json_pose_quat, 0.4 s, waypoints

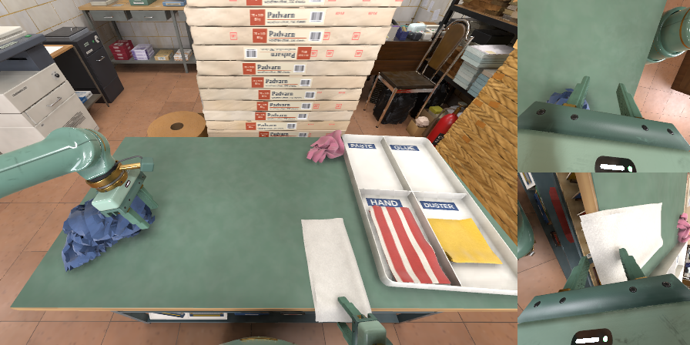R 212 -215 816, 70 14 -70, 70 0 71, 55. L 395 277 994, -8 -26 -96, -100 0 8, 50. Base. Head 0 48. Camera 120 0 1454, 67 0 -74, 0 -100 0
{"right": {"position": [0.212, -0.215, 0.816], "rotation": [0.226, 0.632, 0.670, 0.316], "gripper": 0.055}, "left": {"position": [0.395, 0.277, 0.994], "rotation": [0.121, 0.705, -0.696, 0.062], "gripper": 0.050}, "base": [0.000, 0.000, 0.000], "head": [0.001, 0.836]}

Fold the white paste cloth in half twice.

{"right": {"position": [0.220, -0.215, 0.824], "gripper": 0.040}, "head": [0.000, 0.836]}
